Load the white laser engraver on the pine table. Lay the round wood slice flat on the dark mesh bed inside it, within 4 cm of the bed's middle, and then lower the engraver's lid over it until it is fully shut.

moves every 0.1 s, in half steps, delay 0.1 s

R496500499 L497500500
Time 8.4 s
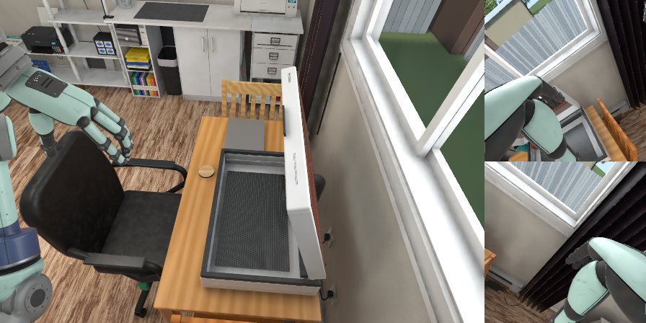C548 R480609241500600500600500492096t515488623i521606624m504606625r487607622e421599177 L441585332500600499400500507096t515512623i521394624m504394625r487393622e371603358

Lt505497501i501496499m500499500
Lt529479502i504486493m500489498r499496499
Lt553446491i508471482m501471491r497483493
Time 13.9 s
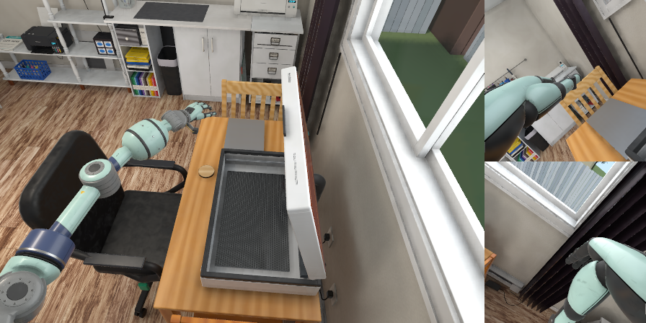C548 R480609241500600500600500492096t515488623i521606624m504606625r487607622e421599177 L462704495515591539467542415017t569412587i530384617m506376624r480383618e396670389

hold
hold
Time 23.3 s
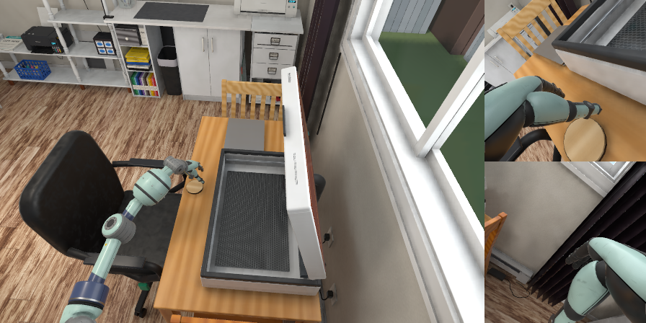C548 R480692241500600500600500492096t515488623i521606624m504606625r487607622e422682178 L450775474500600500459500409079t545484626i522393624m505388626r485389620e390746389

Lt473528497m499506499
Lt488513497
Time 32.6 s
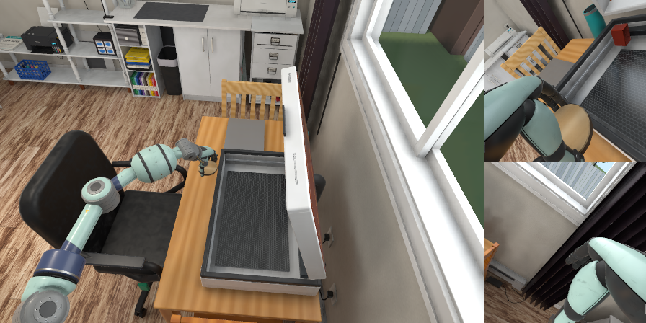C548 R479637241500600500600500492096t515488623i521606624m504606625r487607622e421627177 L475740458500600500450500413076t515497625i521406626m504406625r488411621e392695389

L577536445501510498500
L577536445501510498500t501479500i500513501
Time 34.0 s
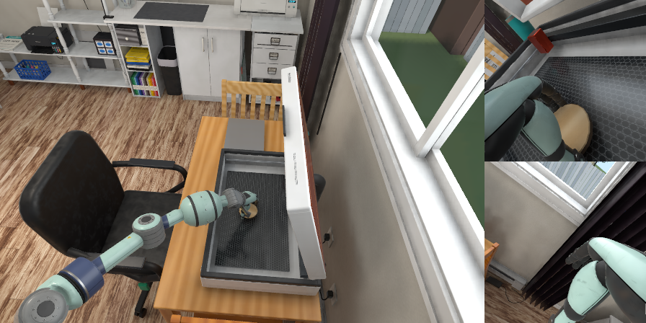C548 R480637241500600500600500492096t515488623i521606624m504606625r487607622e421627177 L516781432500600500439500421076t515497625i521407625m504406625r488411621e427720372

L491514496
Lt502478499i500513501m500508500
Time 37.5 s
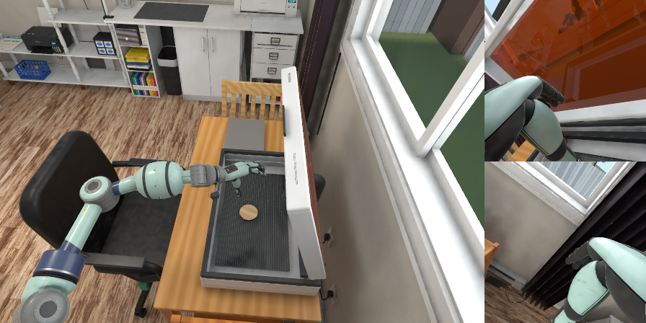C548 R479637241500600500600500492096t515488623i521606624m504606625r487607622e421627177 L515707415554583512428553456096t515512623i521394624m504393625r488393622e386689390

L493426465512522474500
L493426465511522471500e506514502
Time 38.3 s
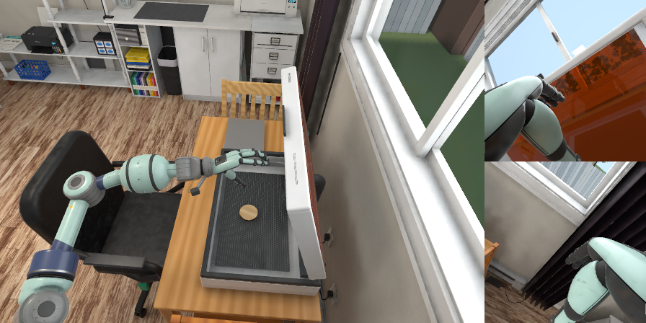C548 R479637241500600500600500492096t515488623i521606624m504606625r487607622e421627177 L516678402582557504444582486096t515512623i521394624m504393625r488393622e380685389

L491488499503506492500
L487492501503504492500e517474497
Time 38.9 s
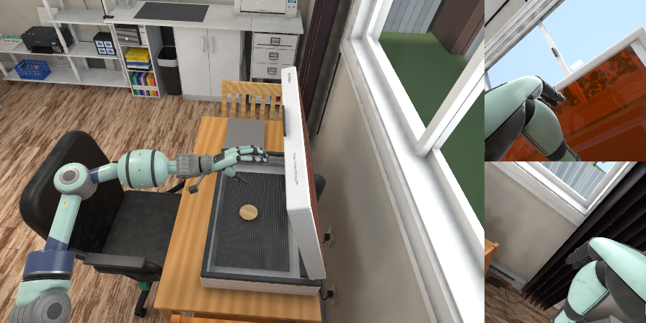C548 R479637241500600500600500492096t515488623i521606624m504606625r487607622e422627177 L517671401587548500452587493096t515512623i521394624m504393625r488393622e381669385

L540416479505510486500e579466480
L549422486504510488500e593466474
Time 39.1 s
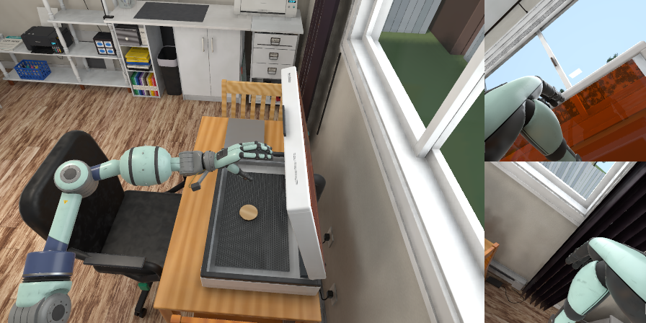C548 R480637241500600500600500492096t515488623i521606624m504606625r487607622e421627177 L520665399589545498455589496096t515512623i521394624m504393625r488393622e383666384

L559438491504508488500
L566452491504508491500
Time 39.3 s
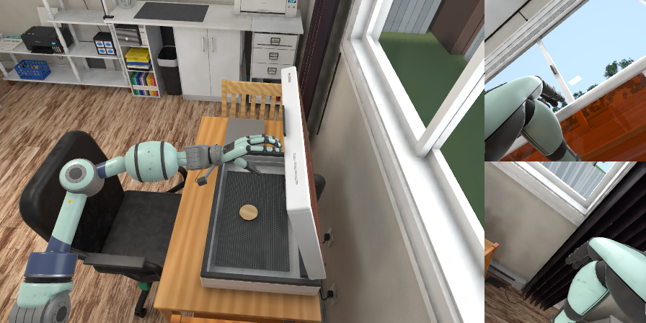C548 R480637241500600500600500492096t515488623i521606624m504606625r487607622e421627177 L525656398591541496459591499096t515512623i521394624m504393625r488393622e390662382

L573478491503506492500
L580504489
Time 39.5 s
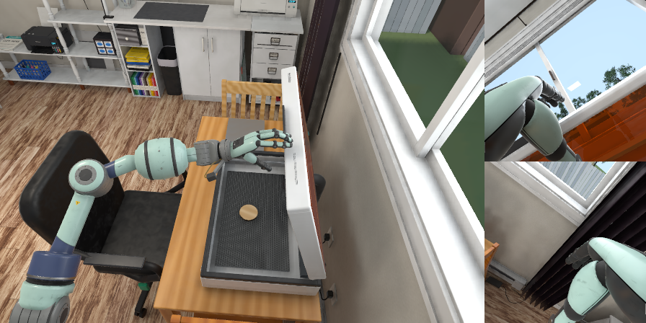C548 R479637241500600500600500492096t515488623i521606624m504606625r487607622e421627177 L533651397592538494462592502096t515512623i521394624m504393625r488393622e399659379

L573524491
L555524493
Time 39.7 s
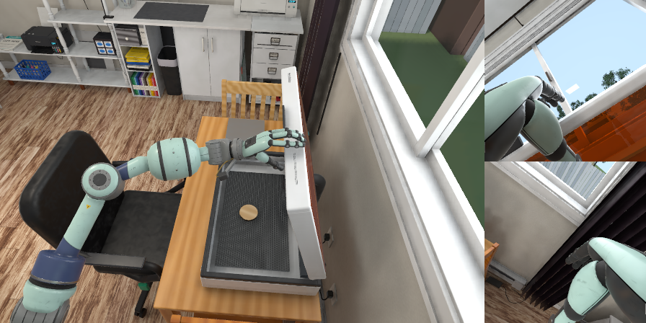C548 R480637241500600500600500492096t515488623i521606624m504606625r487607622e421627177 L542651396593537493463593503096t515512623i521394624m504393625r488393622e410658375

L528514496
L505502496
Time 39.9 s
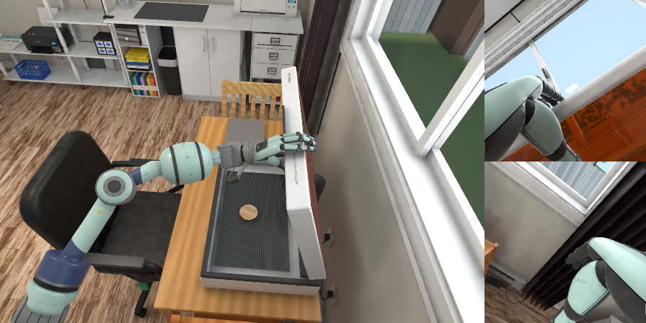C548 R480637241500600500600500492096t515488623i521606624m504606625r487607622e421627177 L549654395593537493463593503096t515512623i521394624m504393625r488393622e418660372

hold
hold
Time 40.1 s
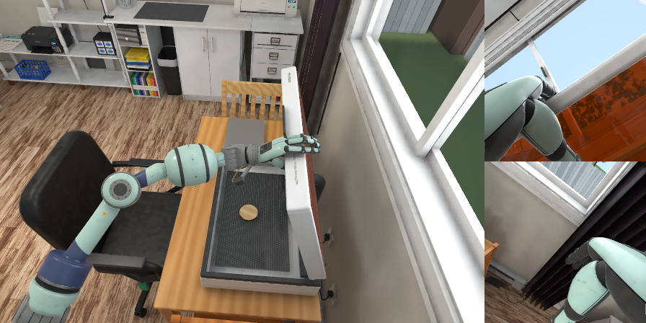C548 R480637241500600500600500492096t515488623i521606624m504606625r487607622e421627177 L551654395593536493464593503096t515512623i521394624m504393625r488393622e420661371

hold
hold
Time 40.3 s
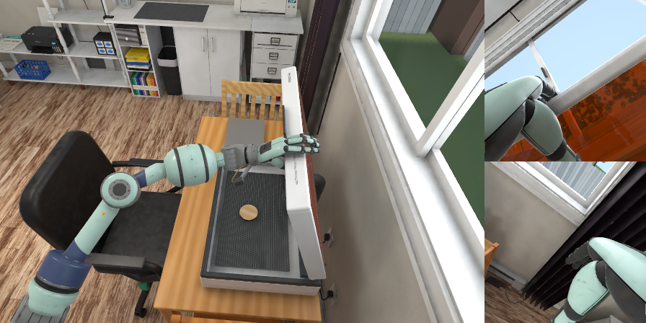C548 R479637241500600500600500492096t515488623i521606624m504606625r487607622e421627177 L550654395593536493464593503096t515512623i521394624m504393625r488393622e420661371

L480510503500500503500
L462520505499500504500
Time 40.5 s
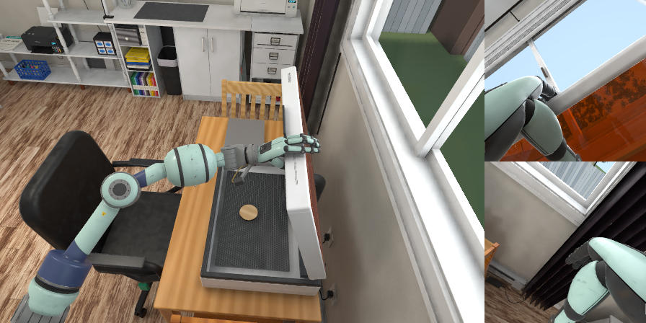C548 R480637241500600500600500492096t515488623i521606624m504606625r487607622e421627177 L551654395593536493464593503096t515512623i521394624m504393625r488393622e418661372

L441526507500500507500
L427534509500502510500
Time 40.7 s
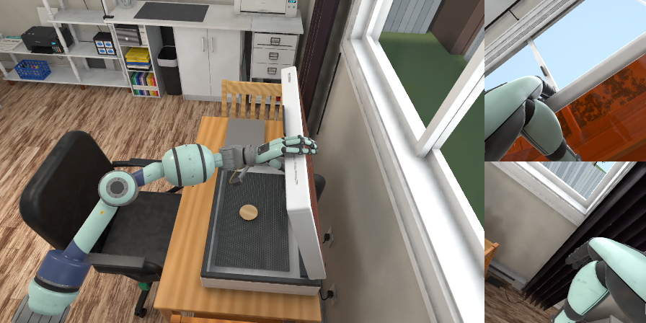C548 R480637241500600500600500492096t515488623i521606624m504606625r487607622e421627177 L547657395592538492462593503096t515512623i521391623m504393625r488393622e412661375

L416538510501502513500i500504502
L411540510499502514500i500506502
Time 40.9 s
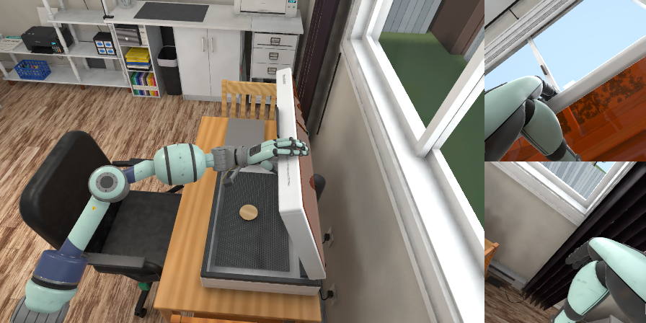C548 R479637241500600500600500492096t515488623i521606624m504606625r487607622e421627177 L541659396591540492460592503096t515512623i521390623m504393625r488393622e408662377

L410544509501504516500i500507503
L410548509500504517500i500507503
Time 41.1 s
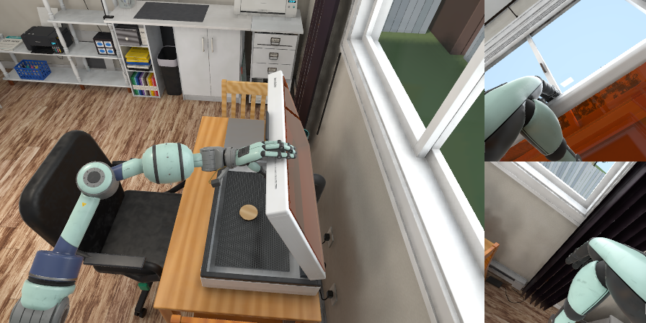C548 R479637241500600500600500492096t515488623i521606624m504606625r487607622e421627177 L530664396589545491455589503096t515512623i521391623m504393625r488393622e394663382

L410552509500504517500
L413556508501504518500i499509503e461468489
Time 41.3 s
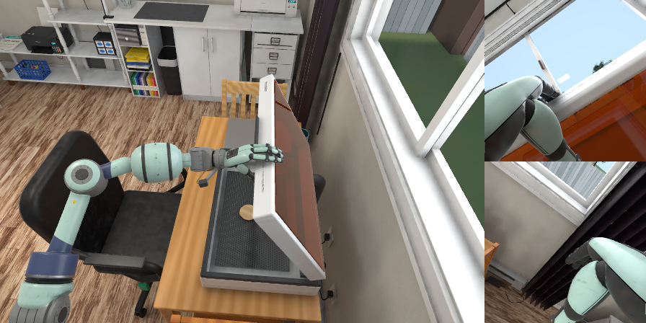C548 R479637241500600500600500492096t515488623i521606624m504606625r487607622e421627177 L521669397586549489451587503096t515512623i521391623m504393625r488393622e385662382

L417562509500504520500
L421564510500502520500
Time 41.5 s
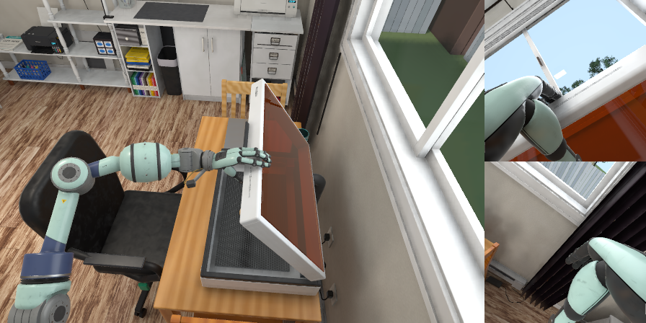C548 R479637241500600500600500492096t515488623i521606624m504606625r487607622e421627177 L514673397584553488447585504096t515512623i521395624m504393625r488393622e382660382

L423564508499504519500
L424564506499504519500i500498499
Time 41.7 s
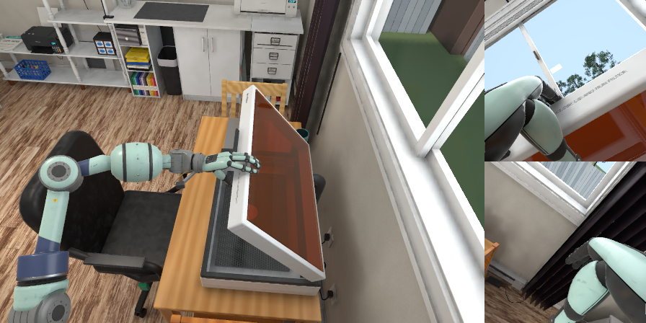C548 R480637241500600500600500492096t515488623i521606624m504606625r487607622e422627177 L504682398580559487441581504096t515512623i521401626m504393625r488393622e374656379

L425568508500504520500i500496499
L427568509501506518500i501495498
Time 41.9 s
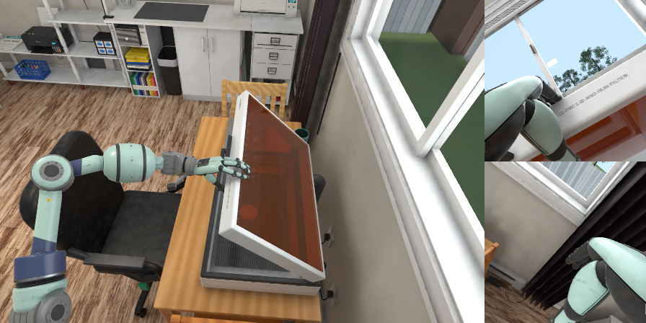C548 R480637241500600500600500492096t515488623i521606624m504606625r487607622e422627177 L498687399577563486437578504096t515512623i521401626m504393625r488393622e372654378

L430570508503508517500i501494498
L435572507503508517500i501496498
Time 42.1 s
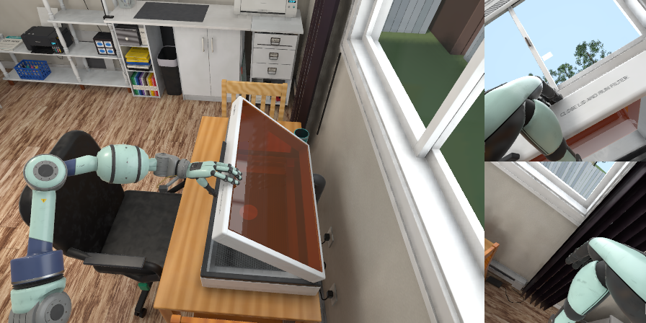C548 R479637241500600500600500492096t515488623i521606624m504606625r487607622e421627177 L491694399572567485433574506096t515512623i521398625m504393625r488393622e369653377

L441576507503506517500i500495498
L444580509504506518500e525502506
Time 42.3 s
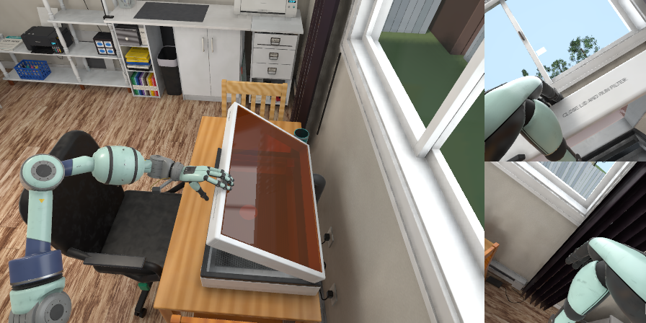C548 R480637241500600500600500492096t515488623i521606624m504606625r487607622e421627177 L484702400568572484429570508096t515512623i521396625m504393625r488393622e368652376

L450582508504508518500e531506508
L454584509505508516500i500497499
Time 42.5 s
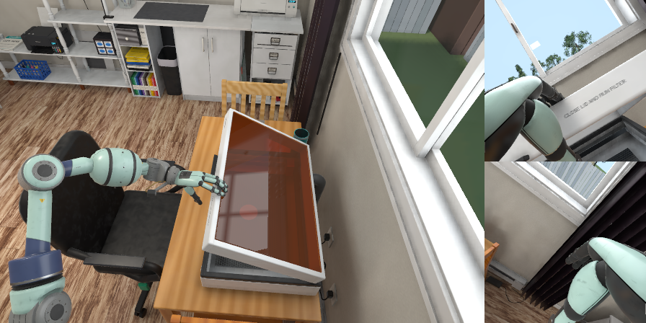C548 R480637241500600500600500492096t515488623i521606624m504606625r487607622e422627177 L477713401562577483424564512096t515512623i521394624m504393625r488393622e369652377

L460588508507508517500
L465586507507506517500
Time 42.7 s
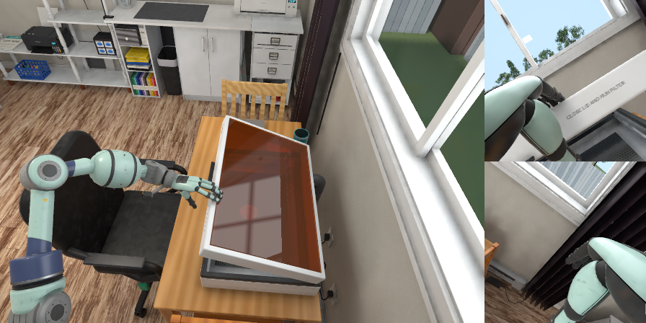C548 R480637241500600500600500492096t515488623i521606624m504606625r487607622e422627177 L473720402558580483421560514096t515512623i521394624m504393625r488393622e369653377

L471584506508506516500m500502501
L476582502508506516500i500502501m500503501
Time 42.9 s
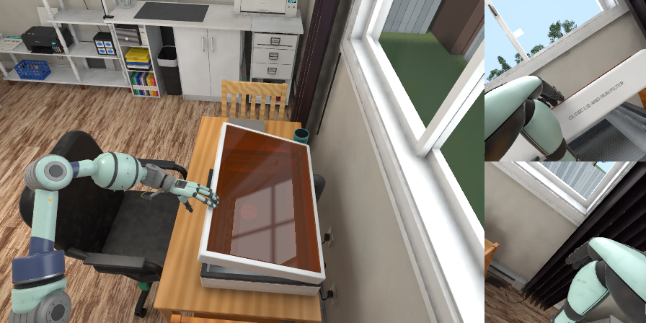C548 R480637241500600500600500492096t515488623i521606624m504606625r487607622e421627177 L469732402551584484417553518096t515512623i521391623m504391625r488393622e372656379

L483572503508504513500m500504501
L488564503506504512500i500503501m501505501
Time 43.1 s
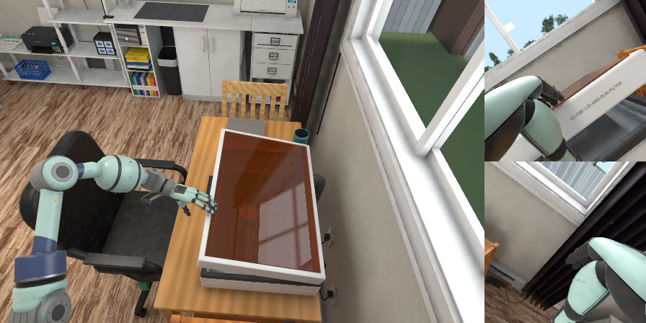C548 R480637241500600500600500492096t515488623i521606624m504606625r487607622e421627177 L467738403547587485416550521096t515512623i521392623m504391625r488393622e373657380

L492552501506504509500
L494542501505502506500
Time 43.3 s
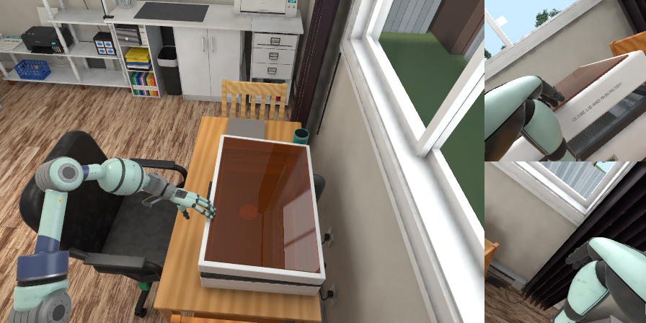C548 R480637241500600500600500492096t515488623i521606624m504606625r487607622e421627177 L466746403543589486414545523096t515512623i521394624m504394625r488393622e375660382

L496532499504500505500m500499500
L496524499
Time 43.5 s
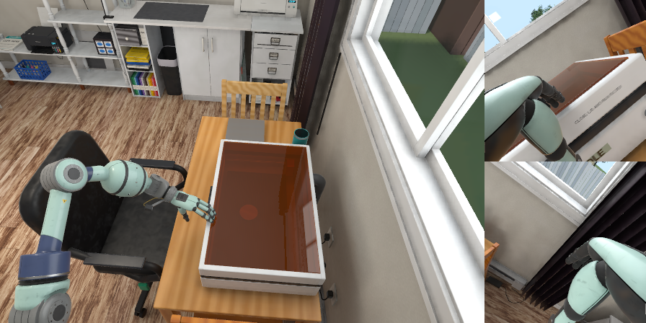C548 R480637241500600500600500492096t515488623i521606624m504606625r487607622e421627177 L466750403541590488413543525096t515512623i521395624m505395626r488393622e376662383

L496516499
L498512499500502503500
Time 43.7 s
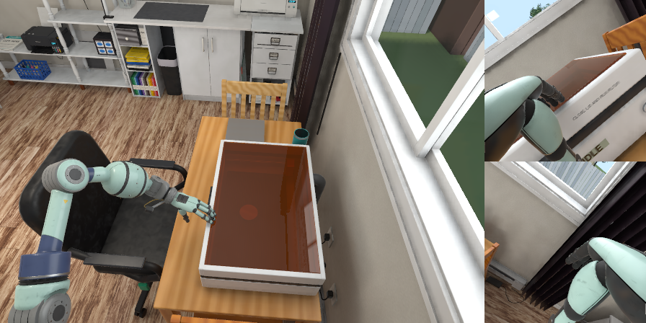C548 R479637241500600500600500492096t515488623i521606624m504606625r487607622e421627177 L465752403541590489413543525096t515512623i521393624m504391624r488393622e377664383

Lm500504501
Lm499505501
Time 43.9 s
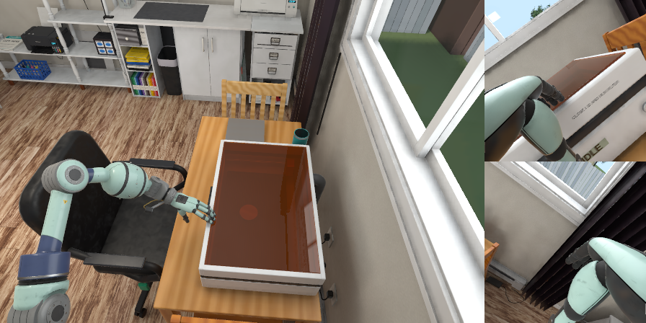C548 R479637241500600500600500492096t515488623i521606624m504606625r487607622e421627177 L465752404541590489413543525096t515512623i521392623m504390624r488393622e377664384

L498510499501500506500i500503501
Lm499506502
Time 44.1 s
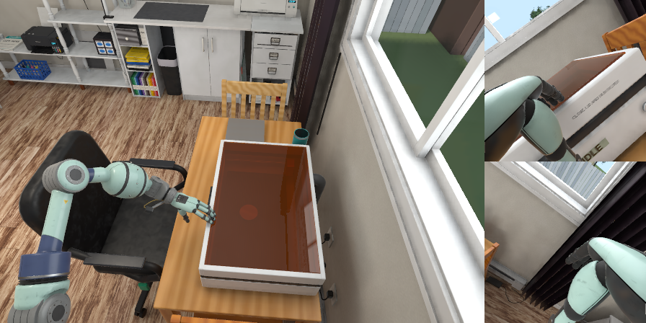C548 R479637241500600500600500492096t515488623i521606624m504606625r487607622e422627177 L465752404542590488413543525096t515512623i521392623m504391624r488393622e377664384

Li500503501
Li500504501m500507502
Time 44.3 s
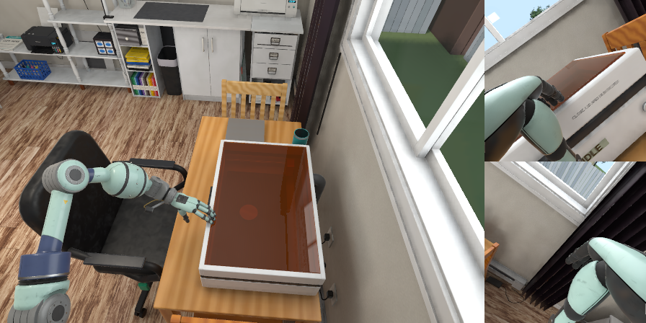C548 R479637241500600500600500492096t515488623i521606624m504606625r487607622e422627177 L465752404542590489413543525096t515512623i521393623m504391624r488393622e377664384

hold
Li501504501m500508502
L496496499
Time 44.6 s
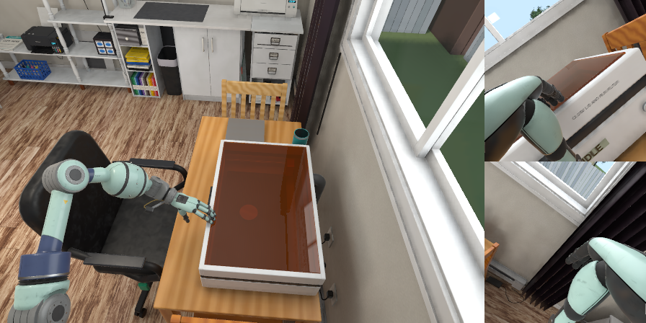C548 R479637241500600500600500492096t515488623i521606624m504606625r487607622e422627177 L465752404542590489413543525096t515512623i521393623m504391624r488393622e377664384

L493474500i501505501m499509502
L492448501501500508500i500506502
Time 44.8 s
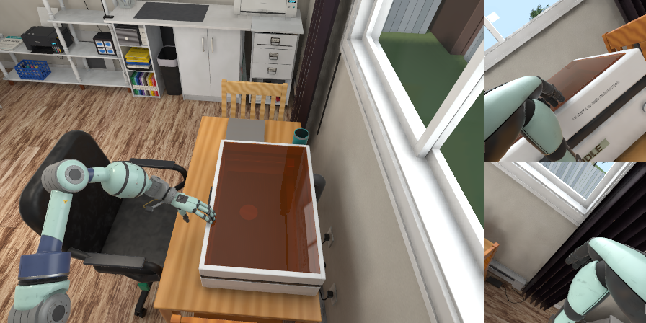C548 R480637241500600500600500492096t515488623i521606624m504606625r487607622e422627177 L465751404540591489413542525096t515512623i522397624m504397626r488393622e376662383

L486424502503500510500i500500501m500501500
L482416501503500512500i499497500m500495499
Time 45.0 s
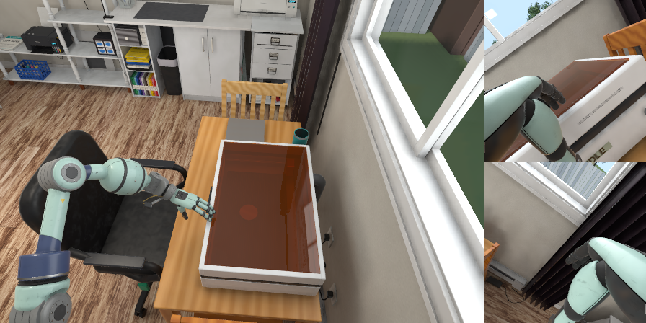C548 R480637242500600500600500492096t515488623i521606624m504606625r487607622e421627177 L464743404537592490411539526096t515512623i522398625m503400626r488393622e376655379

L480418503504500515500i499496499e536432457
L483434503504502515500m500496499
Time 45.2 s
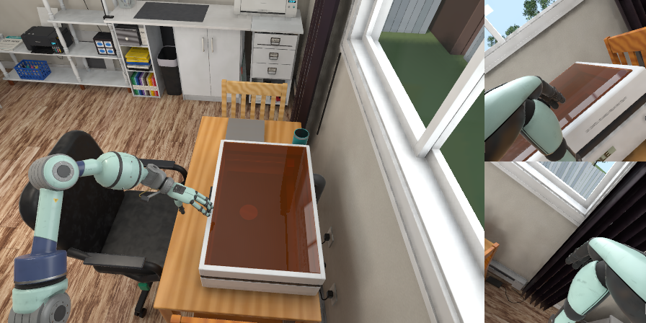C548 R479637241500600500600500492096t515488623i521606624m504606625r487607622e421627177 L462734404532594491409533526096t515512623i521395625m504395626r488393622e377647374

L489450502502502511500
L493470503501500506500
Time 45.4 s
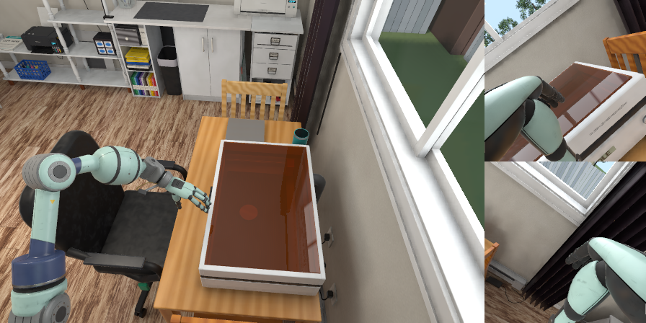C548 R480637241500600500600500492096t515488623i521606624m504606625r487607622e421627177 L461730404529595492408530527096t515512623i521395624m504394625r488393622e378644372

L493488503500500503500
hold
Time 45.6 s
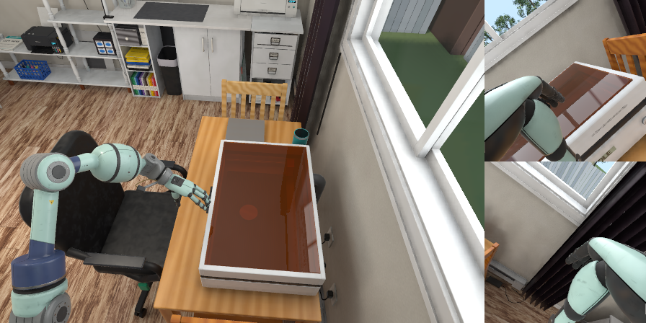C548 R480637241500600500600500492096t515488623i521606624m504606625r487607622e421627177 L460728405527596492408528527096t515512623i521395624m504394625r488393622e379641370

hold
hold
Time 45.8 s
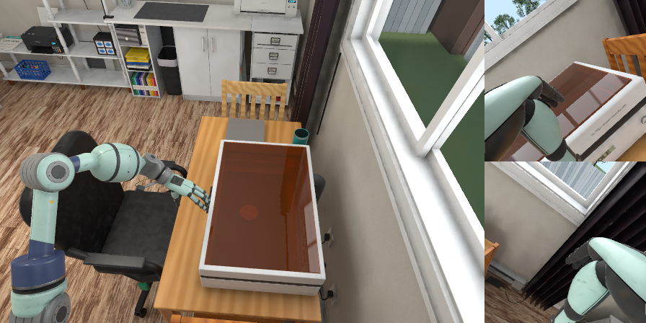C548 R479637241500600500600500492096t515488623i521606624m504606625r487607622e421627177 L460728405527596492408528527096t515512623i521395624m504394625r488393622e380641370

hold
hold
hold
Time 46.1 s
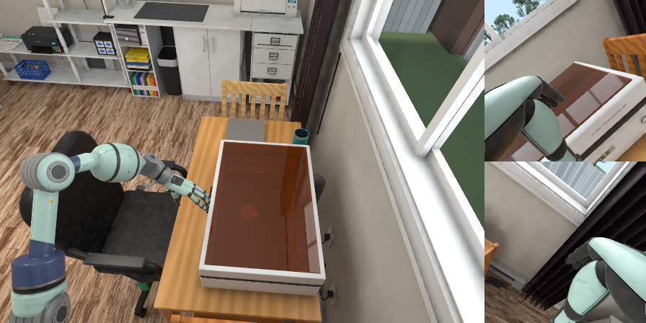C548 R480637241500600500600500492096t515488623i521606624m504606625r487607622e421627177 L460728405527596492408528527096t515512623i521395624m504394625r488393622e380641370

hold
hold
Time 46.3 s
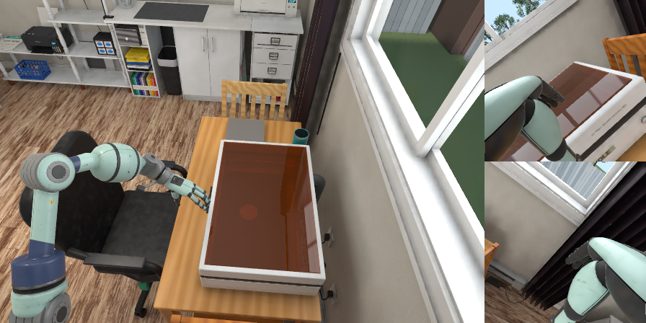C548 R480637241500600500600500492096t515488623i521606624m504606625r487607622e421627177 L460728405527596492408528527096t515512623i521395624m504394625r488393622e380641370

hold
hold
